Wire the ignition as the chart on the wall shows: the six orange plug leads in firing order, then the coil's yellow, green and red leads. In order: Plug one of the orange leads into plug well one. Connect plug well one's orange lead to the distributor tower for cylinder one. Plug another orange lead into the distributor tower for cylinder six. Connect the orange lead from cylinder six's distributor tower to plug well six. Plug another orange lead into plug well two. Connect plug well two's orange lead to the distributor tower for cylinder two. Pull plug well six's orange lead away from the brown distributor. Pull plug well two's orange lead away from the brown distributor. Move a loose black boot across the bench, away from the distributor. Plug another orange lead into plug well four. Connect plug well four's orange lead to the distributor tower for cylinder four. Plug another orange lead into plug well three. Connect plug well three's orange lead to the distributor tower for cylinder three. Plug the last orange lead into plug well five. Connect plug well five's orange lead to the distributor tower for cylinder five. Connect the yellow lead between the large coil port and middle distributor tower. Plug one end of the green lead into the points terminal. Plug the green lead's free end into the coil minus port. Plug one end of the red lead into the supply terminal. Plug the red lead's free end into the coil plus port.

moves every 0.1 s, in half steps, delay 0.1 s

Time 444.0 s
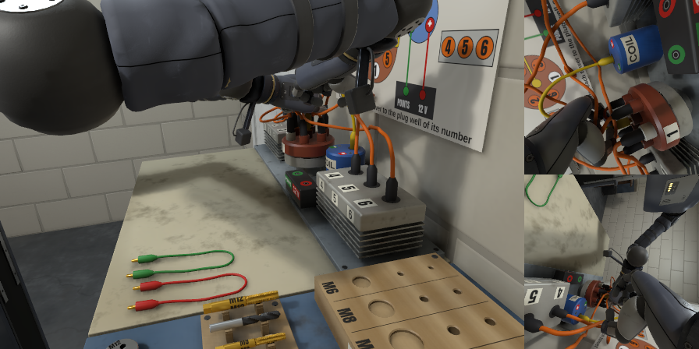C522 R521529389536565567412500547012t517528606i517566608m506544574r490540566l479539560e459504311 L519543445529541586405499533000t515460605i519445608m506454562r490457556l478458551e435526476

L492514500488500508500
L492516500475500511500
L492516500468502514500
L492518500466502513500t506480486e492506519
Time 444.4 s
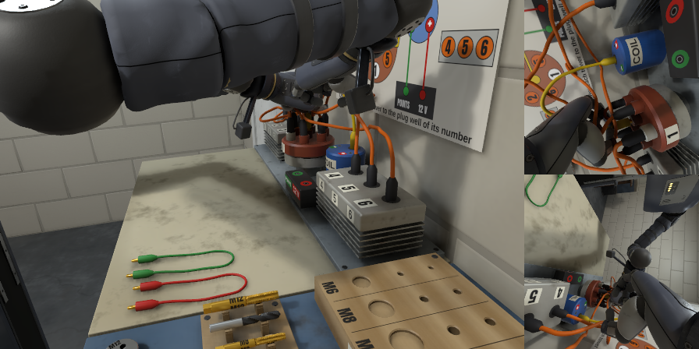C522 R521529389536565567412500547012t517528606i517566608m506544574r490540566l479539560e459504311 L519543445527552581405500532000t515458605i519445608m506454562r490457556l478458551e435526477

L492518500468502514500i506523483
L492520498470502514500
L494522499479502510500
L492524498
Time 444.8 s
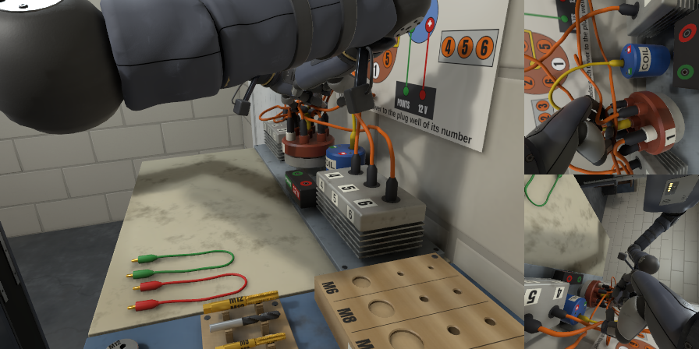C522 R521529390536565567412500547012t517528606i517566608m506544574r490540566l479539560e459504311 L519544445523569569405500532000t515458605i519445608m506455563r490457556l478458551e434526479

L490524498
L489524496
L489526494
L491528492
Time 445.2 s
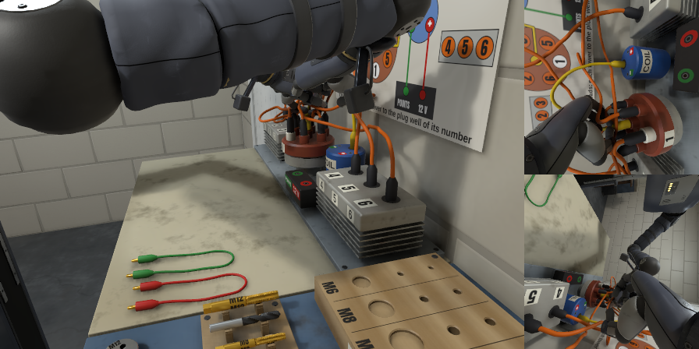C522 R521529389536565567412500547012t517528606i517566608m506544574r490540566l479539560e459504311 L519545445523571566405501532000t515458605i519445608m506455563r490457556l478458551e434527480

L493528492
L493528494
L492528498
L490530500
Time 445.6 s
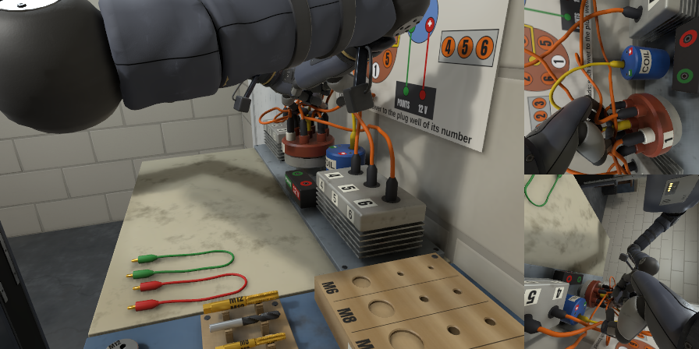C522 R521529390536565567412500547012t517528606i517566608m506544574r490540566l479539560e459504311 L519545445523571566405501532000t515458605i519445608m506455563r490457556l478458551e434527480

hold
L489532496
hold
hold
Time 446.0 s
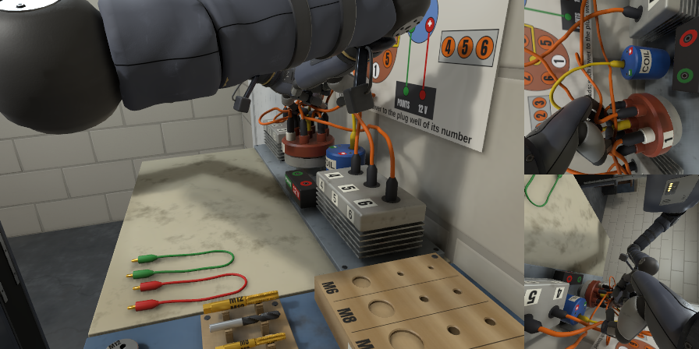C522 R521529389536565567412500547012t517528606i517566608m506544574r490540566l479539560e459504311 L519545445524571566405501533000t515458605i519445608m506455563r490457556l478458551e433527480

L493524494
L495516495
L495512495
L495506495
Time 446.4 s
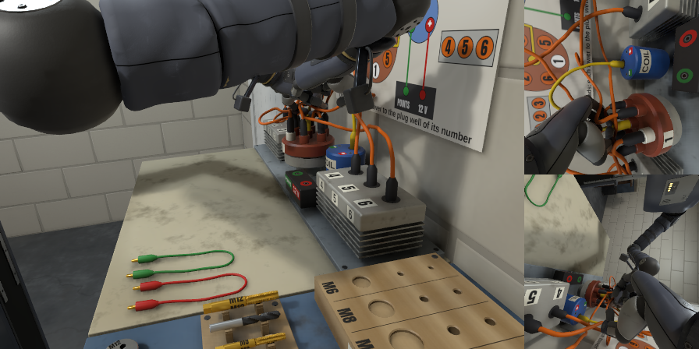C522 R521529389536565567412500547012t517528606i517566608m506544574r490540566l479539560e459504311 L519545445523572566405500533000t515458605i519445608m506455563r490457555l478458551e434527480

L495506495
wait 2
Lt505483488i505521485m500500501r499500501l500500501
Lt504494496i502509493m500502503r500502503
Lt502509500i499494498m500500506r500502506l501502505
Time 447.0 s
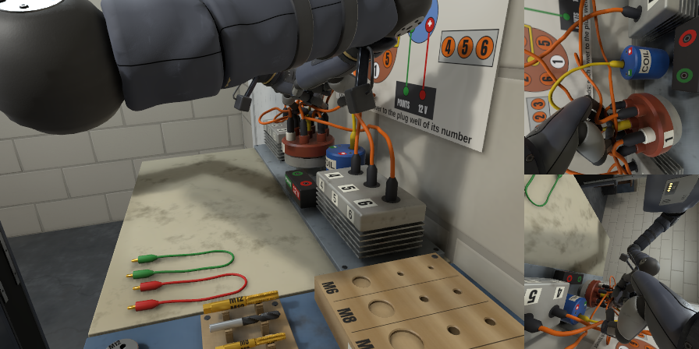C522 R521529389536565567412500547012t517528606i517566608m506544574r490540566l479539560e459504311 L519545445522572566405499533000t515458605i519445608m506455564r490458556l478458551e434527479

Lt502514502i499488499m500501506r500502509l501502508
Lt503516503i499488499r500500509
L498506498500500502500t504514503i499491500m500500502
L500506500t503512502i499494500m500500505r500499504l500500501
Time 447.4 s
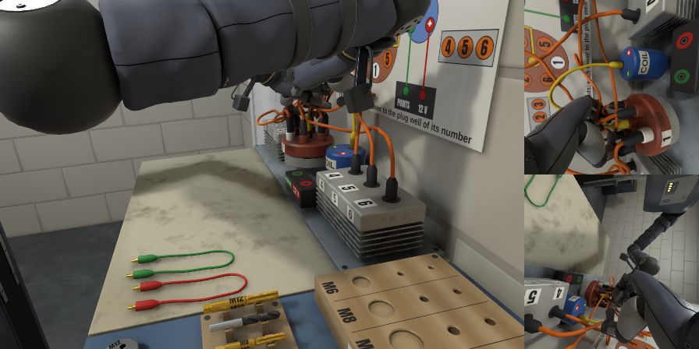C522 R521529389536565567412500547012t517528606i517566608m506544574r490540566l479539560e459504311 L518545445522572566405499533012t517471606i517433607m506456570r490460565l479460559e434527479

Lt503509500r500499504
L498496498t502506500r500499503
L497482493t501504500i500499500
L496468489t500502501i500500501
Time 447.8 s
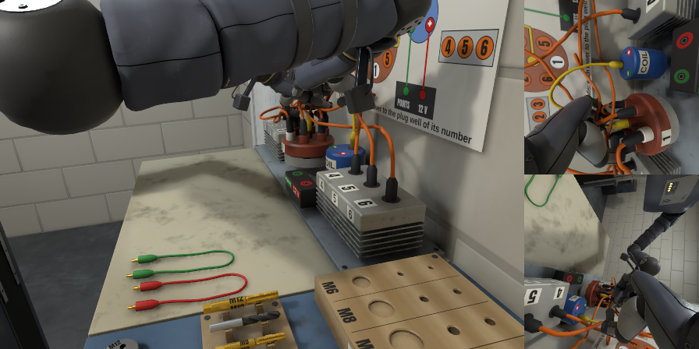C522 R521529389536565567412500547012t517528606i517566608m506544574r490540566l479539560e459504311 L518544445521572566405498532018t519476606i517430607m506456574r490460568l478461559e434526479

L494456482i500501501r500499501
L489448473t499501500i500502500r500499500
L483446464t499499500
L478442459t499496500i500502500r500499499
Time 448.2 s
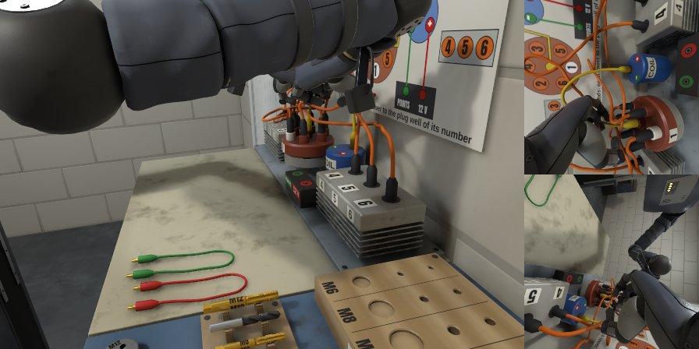C522 R521529389536565567412500547012t517528606i517566608m506544574r490540566l479539560e459504311 L516535440522572566406498533018t518477607i517432608m506457574r490459568l478461559e437524476

L471446453t499496500e522474474
L468452450i500501500r500500499e527462479
L465452443r500501499e533452480
L471464455e526460485
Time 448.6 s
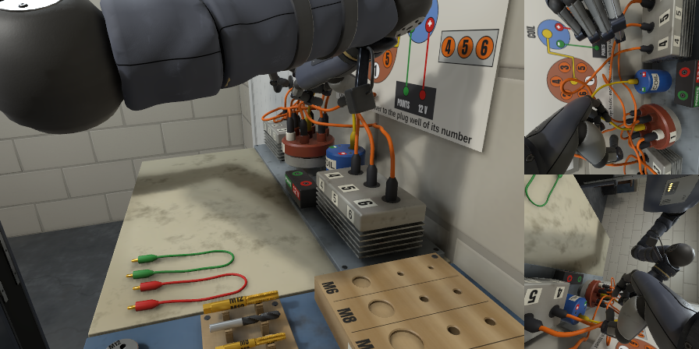C522 R521529389536565567412500547012t517528606i517566608m506544574r490540566l479539560e459504311 L509524429522572566406499533014t517473607i517433608m506456574r490459567l478461559e442516471

L484484478e512480492
hold
hold
L502500502
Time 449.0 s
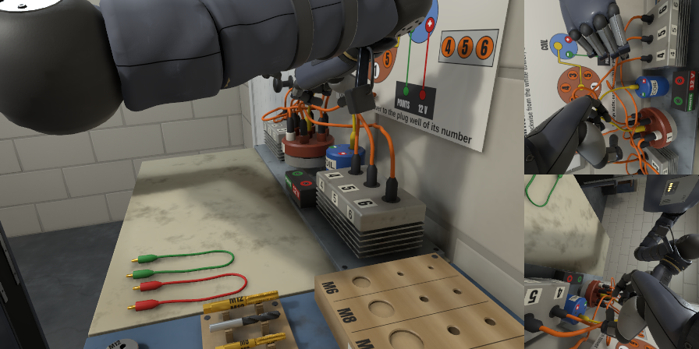C522 R521529389536565567412500547012t517528606i517566608m506544574r490540566l479539560e459503311 L507522426522572566406499533014t517473607i517433608m506456574r490460566l478461559e444514471

R488498491493508505500 L484506486491508504500t500499499i500502499e500500510
R467496474481524510500e472480449 L453516459478522510500t500495498i501506498m500500498r500500498l500500499e492512521
R451494463474536517500e457470432 L433524441468532514500t500499499i500502499m499500500r500500499l501500500e480532518
R445492460475540521500e456466436 L424526435466536517500t501495499i501505498m500500498r500500498l501500499e472544508
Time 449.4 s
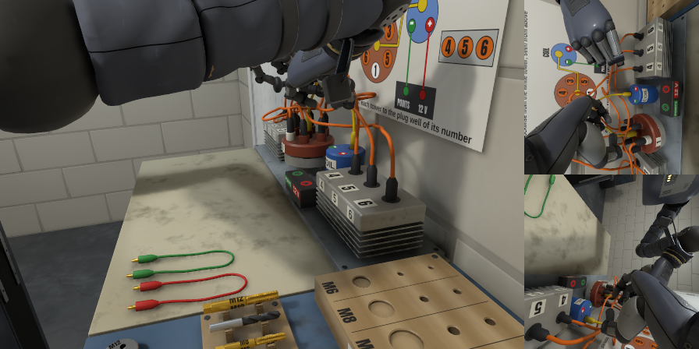C522 R516529384540575553420500560012t517528606i517566608m506544574r490540566l479539560e454500302 L499525418525582552411498546009t517470605i518437607m506456573r490460565l479461559e442517473

R447494460477540524500 L425526437465534519500t500501501i499498501m500500501r500500501l500500501e475536513
R451496463476540526500 L431528438466534524500i500498501e480524516
R453500463478540528500 L434530437468536526500e478528508
R453506461479540530500 L432530436470536526500
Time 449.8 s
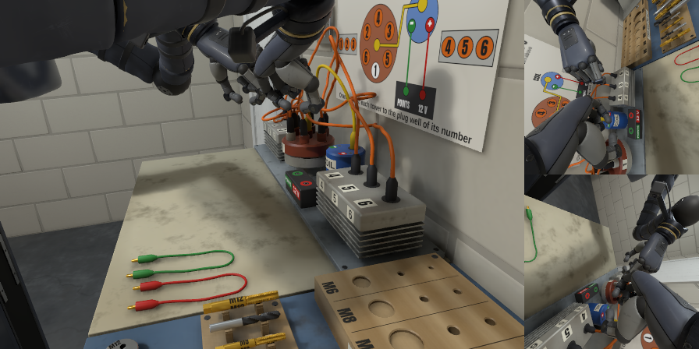C522 R504529375537589526442500582012t517528606i517566608m506544574r490540566l479539560e446493292 L484532403521595523427499568010t517471606i518435607m506457574r490460566l478461559e437524476

R451510459483540531500 L432532436473534529500
R451518459485540532500 L432536434475532530500
R454526457487540532500 L436544437477530530500
R456534458491540535500 L439550440479528530500
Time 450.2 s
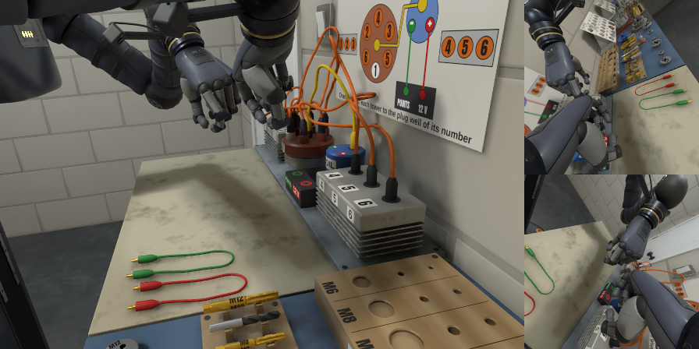C522 R493533365520598506470500595012t517528606i517566608m506544574r490540566l479539560e438489285 L468540388503600502446500584010t517471606i518435607m506456574r490460566l478461560e430532472

R454538455493540535500 L443558443481528531500
R454538456495540534500 L443564443483526531500e486516491
R454538455497540534500 L445566443485524532500e500500498
R456536456501540535500 L448564446487524532500e511490498
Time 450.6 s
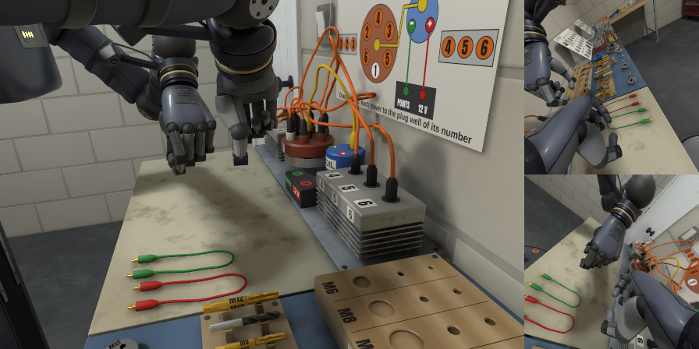C522 R482541355494600500500500600012t517528606i517566608m506544574r490540566l479539560e429485280 L455553375479597492464500593010t517471606i518435607m506456574r490460566l478461560e427536469

R467526464500530527500 L453566453486524530500e513488497
R483514482501514513500 L459570461482522527500e509492496
L471574471479520522500e501498494
L485576485476520517500e495504493
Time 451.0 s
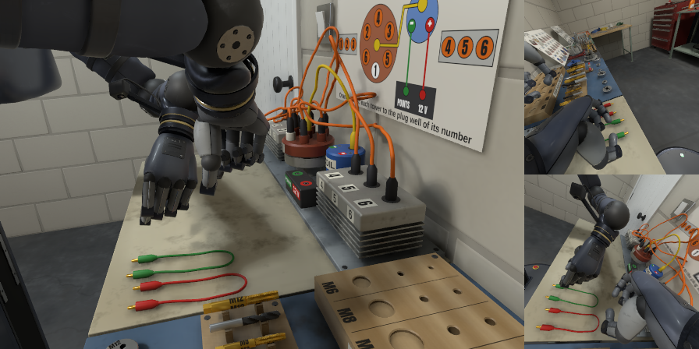C522 R477545350482598503514500599012t517528606i517566608m506544574r490540566l479539560e425483277 L445566366459590487478505598010t517471606i518435607m506456574r490460566l478461560e429534468

L495560495479514512500e495506495
L500530500
hold
L500500502500500500500
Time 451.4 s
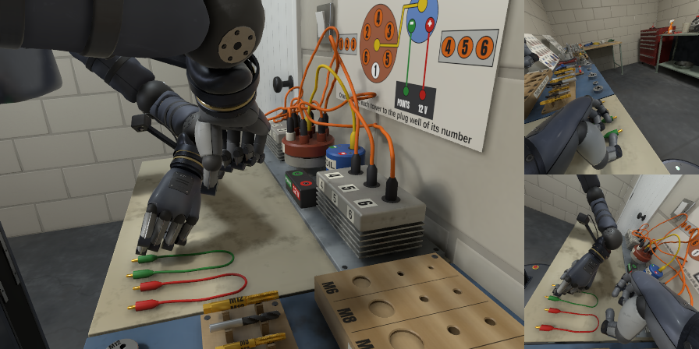C522 R478545351483598503514500599012t517528606i517566608m506544574r490540566l479539560e425483277 L444576364452585480486514598010t517471606i518435607m506456574r490460566l478461560e428535467

hold
hold
hold
L502514498500500498500e506494499
L503526497e511490498
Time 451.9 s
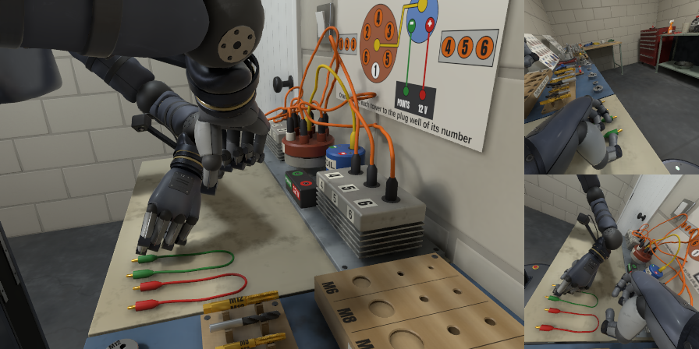C522 R478545351483598503514500599012t517528606i517566608m506544574r490540566l479539560e425483277 L444576365452585480486514598010t517471606i518435608m506456574r490460566l478461560e429534467

L502528498e509492498
L500524500e504496499
L500514500
hold
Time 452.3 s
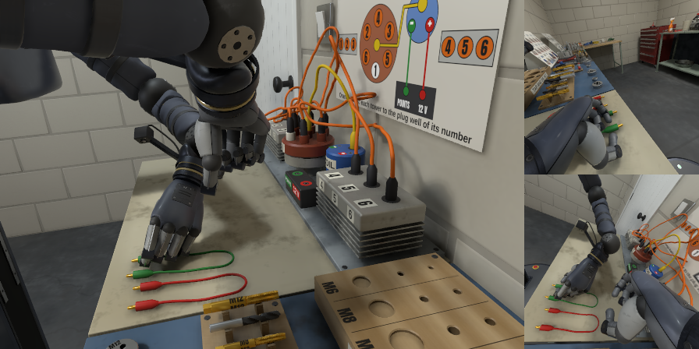C522 R478545351483598503514500599012t517528606i517566608m506544574r490540566l479539560e425483277 L444581364452586481486514598010t517471606i518435607m506456574r490460566l478461560e430533467

hold
hold
Lt500496501i500505501
Li500505500
Li500505500
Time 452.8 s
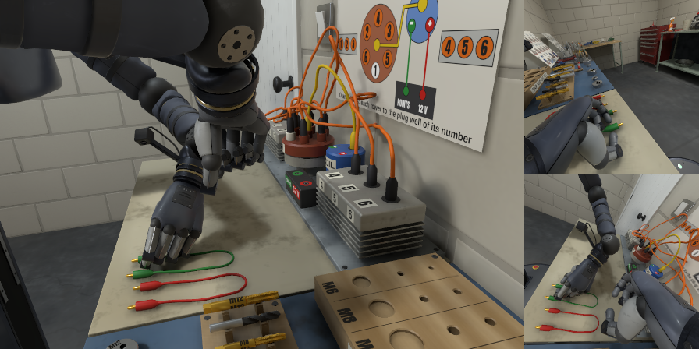C522 R478545351483598503514500599012t517528606i517566608m506544574r490540566l479539560e425483277 L445581364452586481486514598007t518469606i518437608m506456574r490460566l478461560e430533466

Lt499498500i501505500
Lt499498500i501505500
Lt499498500i501505500
Lt499501500i500501499
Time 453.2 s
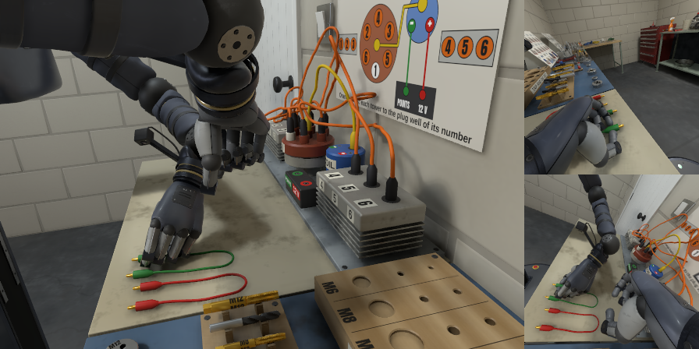C522 R478545351483598503514500599012t517528606i517566608m506544574r490540566l479539560e425483277 L444582364452586481486514598002t518466606i519443608m506457574r490460566l478461560e430533466

Lt500493496i501508495m500500499r500500498l501500499
Lt501484491i503515489m500500497r500500497l501500497
Lt502482489i504517488r500500497
Lt501484491i503516490m500500497r500500497l501500497
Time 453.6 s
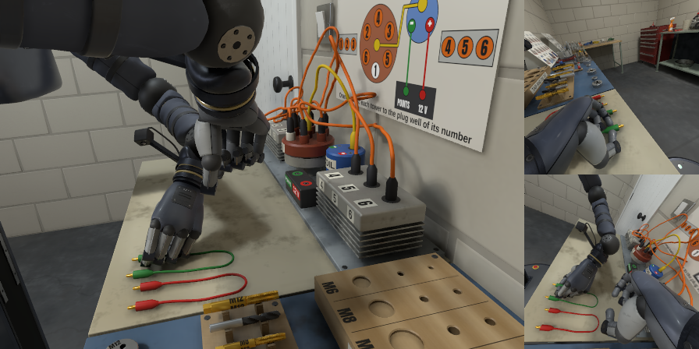C522 R478545351483598503514500599012t517528606i517566608m506544574r490540566l479539560e425483277 L444582364452586481486514598000t518465606i519444608m506456572r490460564l479461558e430533466

Lt501487493i503514492m500500497r500500497
Lt500491495i502511494m500500497r500500497l500500498
Lt500488494i502513492m500500497r500500497l500500498
Lt501489494m500500497l500500498
